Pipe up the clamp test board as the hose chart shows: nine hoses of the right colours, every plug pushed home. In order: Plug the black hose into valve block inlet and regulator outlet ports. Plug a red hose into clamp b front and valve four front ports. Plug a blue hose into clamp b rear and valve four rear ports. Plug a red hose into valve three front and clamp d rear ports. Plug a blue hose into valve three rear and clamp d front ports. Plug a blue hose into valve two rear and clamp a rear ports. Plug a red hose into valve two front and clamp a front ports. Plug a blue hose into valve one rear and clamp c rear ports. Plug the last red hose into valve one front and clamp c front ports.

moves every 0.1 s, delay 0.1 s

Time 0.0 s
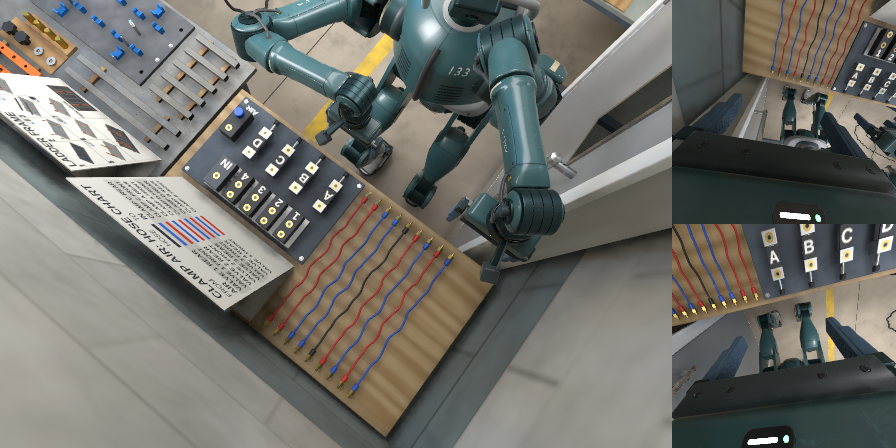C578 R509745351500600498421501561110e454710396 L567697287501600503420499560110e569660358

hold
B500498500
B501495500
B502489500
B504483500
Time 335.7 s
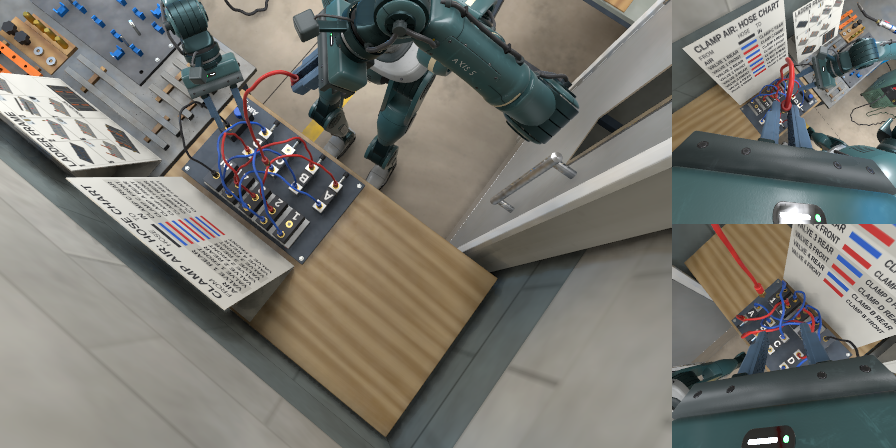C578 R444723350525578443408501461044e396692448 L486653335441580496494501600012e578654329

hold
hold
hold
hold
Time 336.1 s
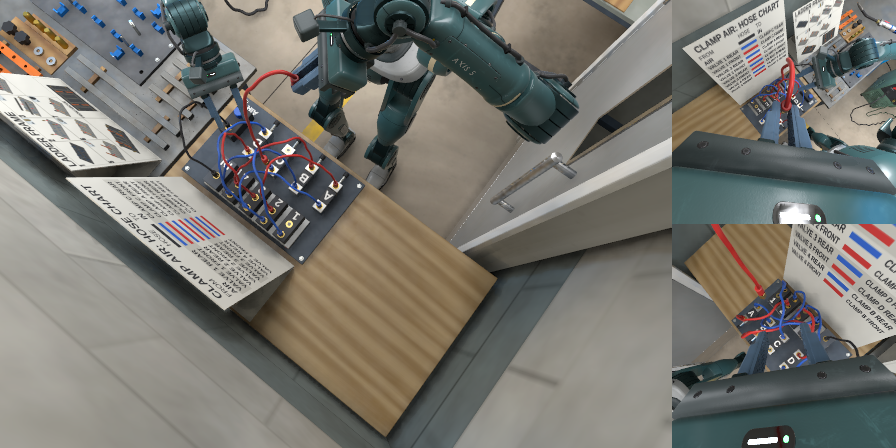C578 R444723350525578443408501461044e396692448 L486653335441580496494501600012e578654329

hold
hold
hold
hold
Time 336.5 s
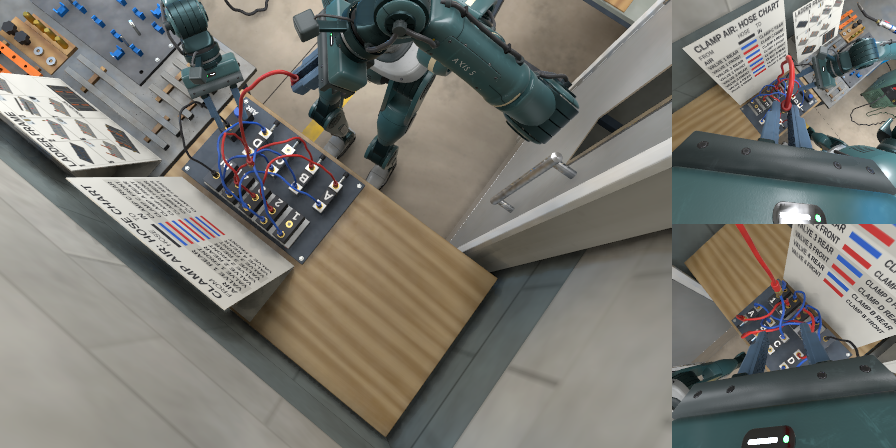C578 R444723350525578443408501461044e396692448 L486653335441580496494501600012e578654329

hold
hold
hold
hold
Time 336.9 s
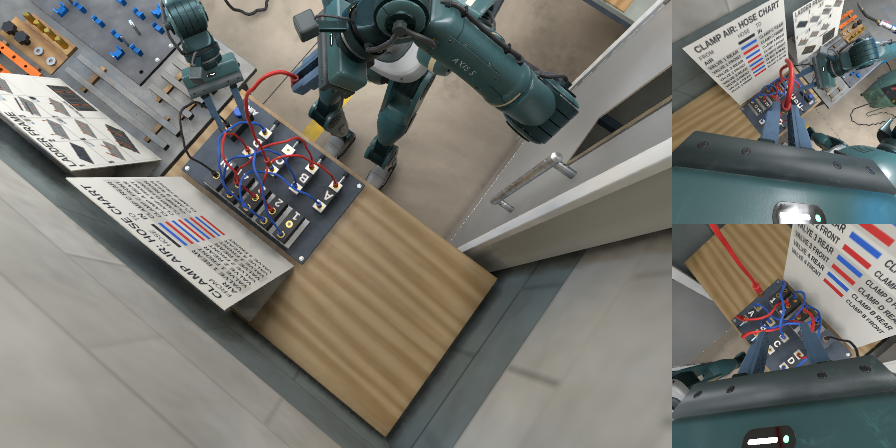C578 R444723350525578443408501461044e396692448 L486653335441580496494501600012e578654329

hold
hold
hold
hold
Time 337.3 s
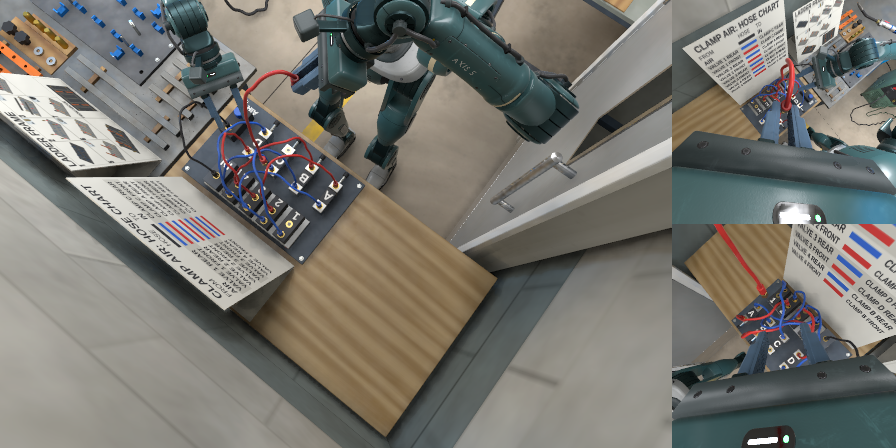C578 R444723350525578443408501461044e396692448 L486653335441580496494501600012e578654329

hold
hold
hold
hold
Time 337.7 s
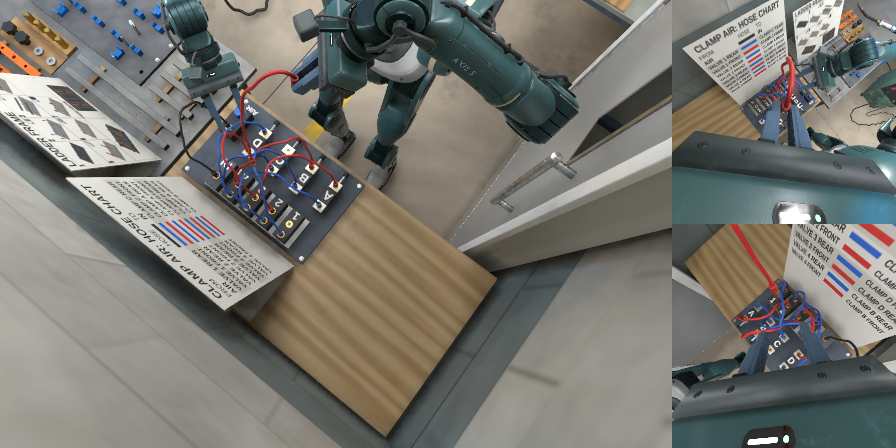C578 R444723350525578443408501461044e396692448 L486653335441580496494501600012e578654329

hold
hold
hold
hold
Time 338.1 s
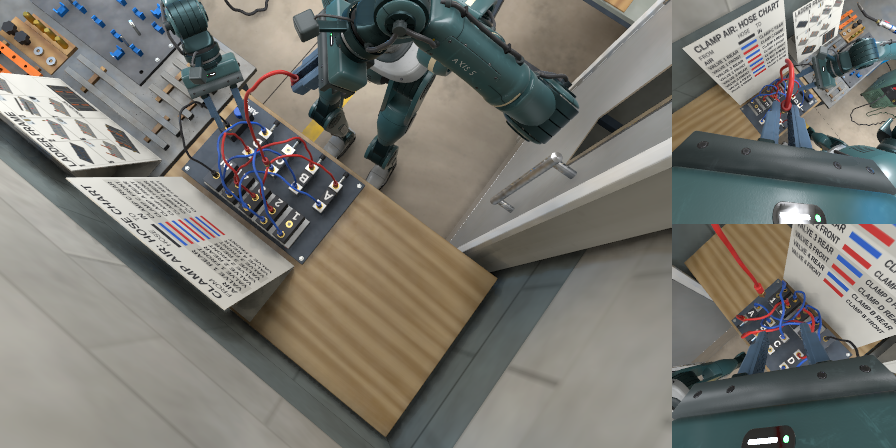C578 R444723350525578443408501461044e396692448 L486653335441580496494501600012e578654329

hold
hold
hold
hold
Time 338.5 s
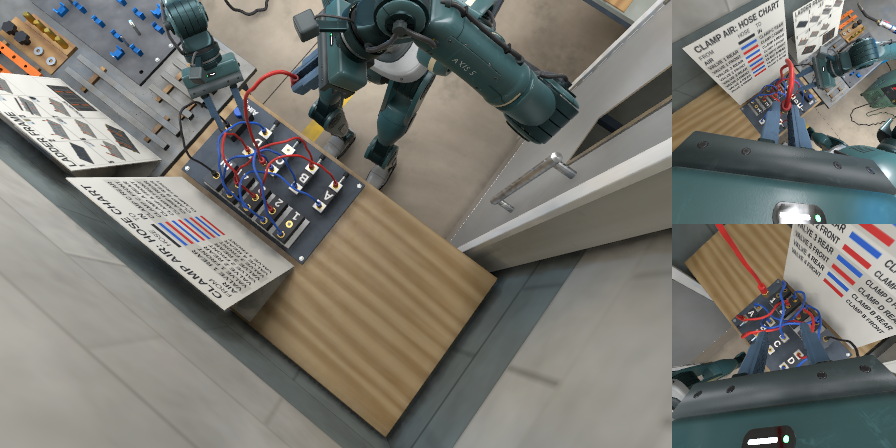C578 R444723350525578443408501461044e396692448 L486653335441580496494501600012e578654329

hold
hold
hold
hold
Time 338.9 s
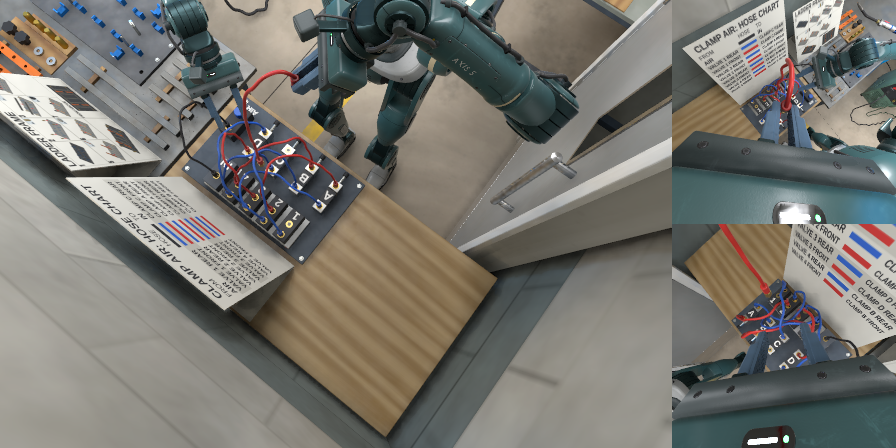C578 R444723350525578443408501461044e396692448 L486653335441580496494501600012e578654329

hold
hold
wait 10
R501502498500500500503
R503504496500500500497
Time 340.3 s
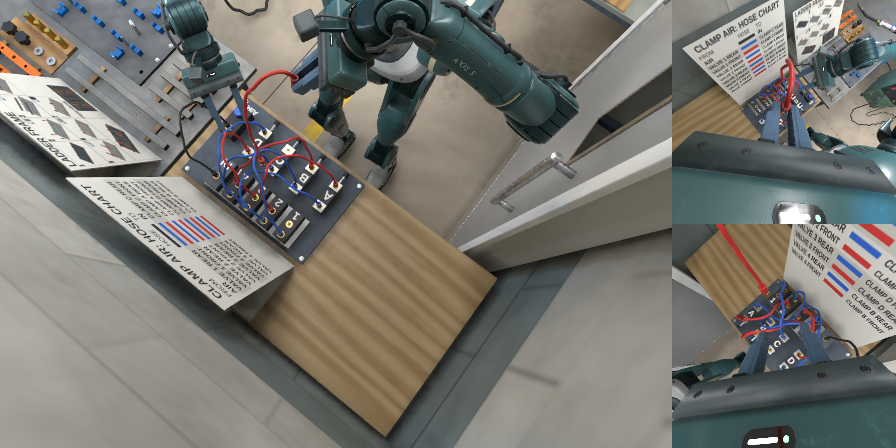C578 R444723350525578442408501461044e396692447 L486653335441580496494501600012e578654329

R507507492
R510509487500500500496
R513512484
R516513484500500499497
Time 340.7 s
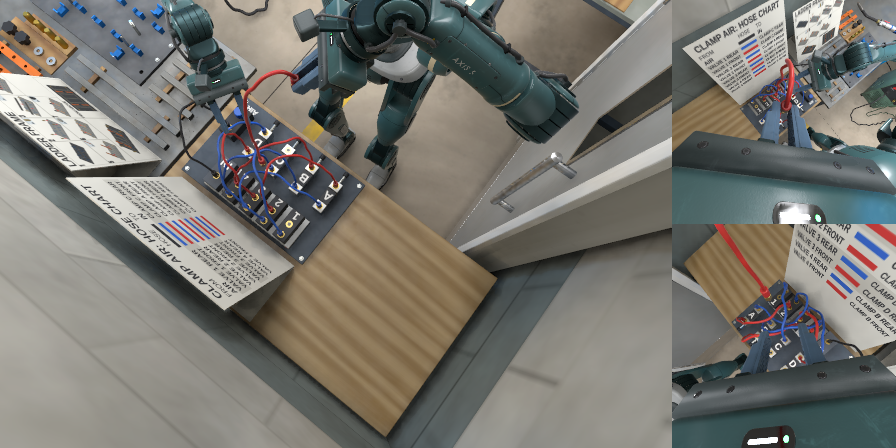C578 R447726346525578443408501461039e397693441 L486653335441580496494501600012e578654329

R517514484
R517514484500500500497
R516513483
R514510482499500500496
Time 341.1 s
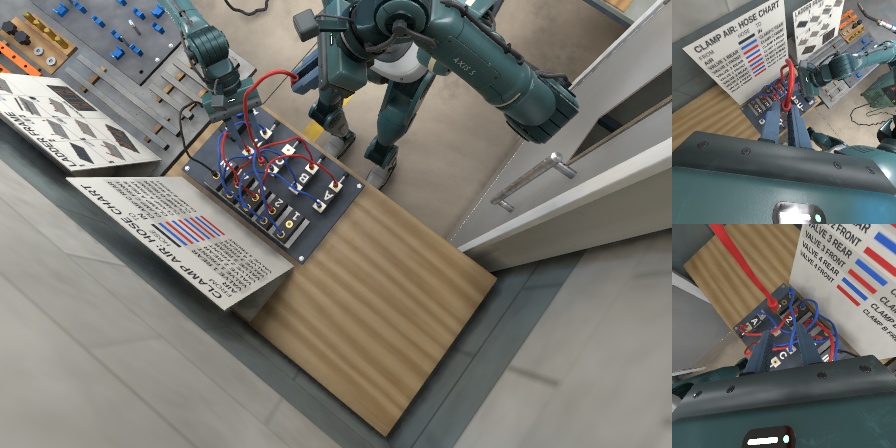C578 R454731340525578443408502461033e399695435 L486653335441580496494501600012e578654329

R510506481
R507503482e507497483
R505500487
R503499492
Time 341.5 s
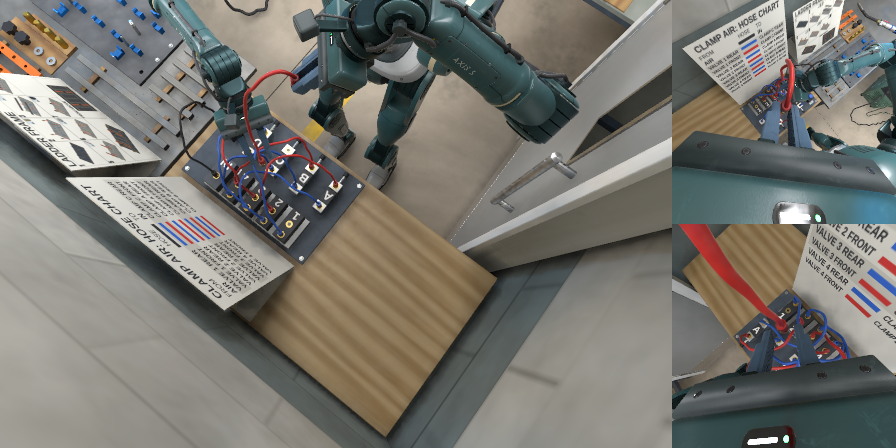C578 R459734331526578442408501461029e403695425 L486653335441580496494501600012e578654329

hold
R499500499500500500503
hold
hold
